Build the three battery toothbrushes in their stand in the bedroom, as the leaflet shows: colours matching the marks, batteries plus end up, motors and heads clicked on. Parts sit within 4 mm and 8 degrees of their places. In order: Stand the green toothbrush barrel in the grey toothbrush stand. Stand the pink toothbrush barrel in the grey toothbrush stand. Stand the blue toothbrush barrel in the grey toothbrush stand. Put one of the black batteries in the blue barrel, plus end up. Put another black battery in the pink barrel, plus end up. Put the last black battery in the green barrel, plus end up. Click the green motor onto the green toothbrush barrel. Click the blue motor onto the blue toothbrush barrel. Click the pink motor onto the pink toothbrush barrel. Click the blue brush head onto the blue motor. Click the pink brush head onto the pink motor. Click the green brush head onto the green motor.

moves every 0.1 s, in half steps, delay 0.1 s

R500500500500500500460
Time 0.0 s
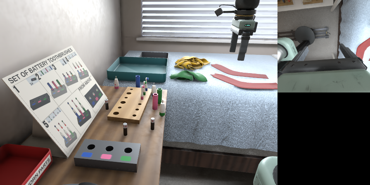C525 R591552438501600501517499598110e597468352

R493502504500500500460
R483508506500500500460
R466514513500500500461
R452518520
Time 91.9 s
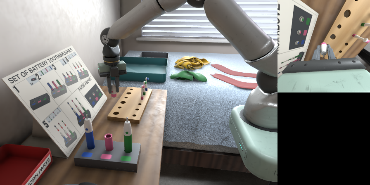C525 R471593443501600500594499534022e547493413

R504482393500492500500
R505482394500494500500
R503482395500494500500
R503480395498492501500
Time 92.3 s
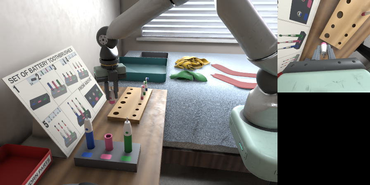C525 R472590422501600500592499538022e552489403

R505480394499492498500
R506480396499494498500
R504482397500494500500
R501484401500492500500
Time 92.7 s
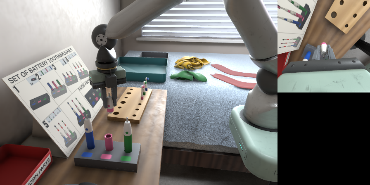C525 R474585399501600500590499543022e556486394

R501486405500492500500
R502494420498494501500
R504502437498494501500
R503510458500494500500
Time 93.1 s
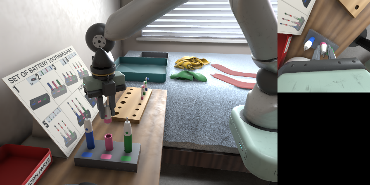C525 R475583379500600500588500548022e557487388

R502516477500496500500
R502516490
R501512497500498500500
R500508500
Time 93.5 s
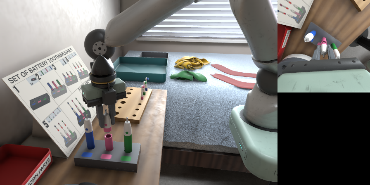C525 R475586375501600500586500550022e556488386

R500506500
R500504500
hold
hold
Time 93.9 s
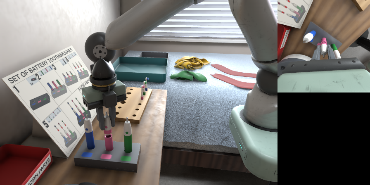C525 R475587375501600500586500551022e556488386

hold
R500502500
R500506500
R500510500
R500512500
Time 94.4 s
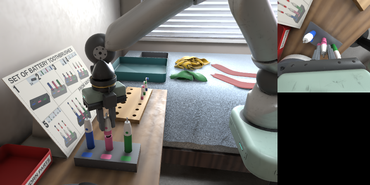C525 R475589375501600500586499551022e556489386

R502514499
R502512499
R502510499
R500508500
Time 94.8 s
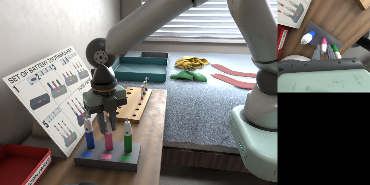C525 R475591375500600500586500551022e555489386

R500510500
R500508500
R500504500
R500498500
R500494500
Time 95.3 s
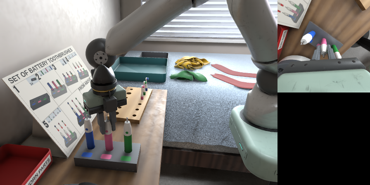C525 R475591375501600500586499551022e555489386

R500492500
R500494500
R500496500
hold
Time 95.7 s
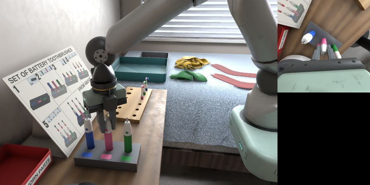C525 R475590375501600500586499551022e555489386

hold
hold
R500504500
R500506500
R500506500
